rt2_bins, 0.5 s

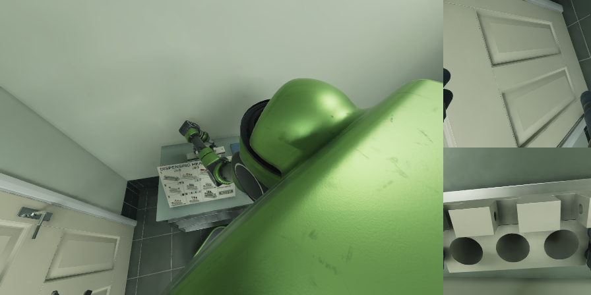R 528 -445 132, -3 -1 -100, 61 79 -3, 126, tips 0 -81 143, 12 68 147, -12 68 147. L 427 421 172, 68 18 -71, -68 -18 -71, 126, tips 0 75 145, 12 -74 147, -12 -74 147. Base. Head -52 55. Camera 79 -58 980, 35 -45 -82, -79 -61 0

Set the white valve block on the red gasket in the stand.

0 128 128 121 128 128 128 17 128 128 128 128 128 128 128 128 128 128 128 128 128 128 128 0 128 128 128 128 128 128 128 128 128 128 128 128 128 128
